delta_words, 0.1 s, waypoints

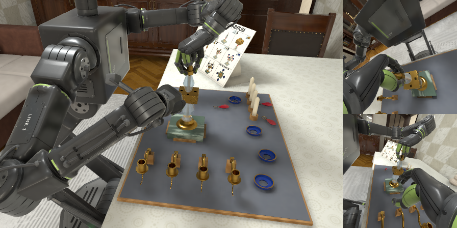R -27 401 636, -14 85 51, 59 -34 73, 53, tips 15 13 124, 24 80 126, 6 81 125, -10 40 66, -21 39 60. L 63 360 826, 0 100 0, 99 0 17, 15, tips 13 -30 124, 22 -59 124, 4 -61 124, -10 -43 56, -22 -42 51. Base. Camera 616, 1 54 84, 100 -1 0

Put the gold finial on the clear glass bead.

R down 1 near 1 tipaway 0 open 1t500499500i500500500m500500500r500500499l500500500 L right 1 down 2 near 2 cw 7 close 15t500470487i498514494m502515493r500500500l500500500 B500500500
